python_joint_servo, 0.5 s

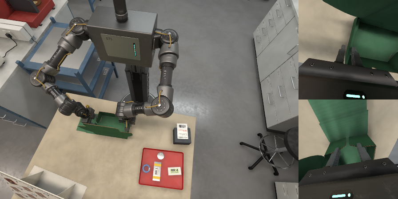R joints 63 34 -88 97 -70 -18 55, 467 -192 945, 0 17 -98, -100 -3 0, 53. L joints 77 9 -109 96 -70 -19 -1, 453 71 961, 7 0 -100, 4 -100 0, 20. Torso joints 935. Base. Camera 755 279 2036, -44 -8 -89, -19 98 0
right.servo_j([1.100, 0.595, -1.528, 1.689, -1.225, -0.315, 0.959])
right.gripper.move(0.053)
left.servo_j([1.350, 0.154, -1.907, 1.678, -1.222, -0.323, -0.017])
left.gripper.move(0.020)
torso.move(0.935)
base.move(0.000, 0.000, 0.000)

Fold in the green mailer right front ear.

right.servo_j([1.090, 0.587, -1.535, 1.663, -1.214, -0.315, 0.941])
right.gripper.move(0.054)
left.servo_j([1.325, 0.154, -1.917, 1.616, -1.193, -0.310, -0.079])
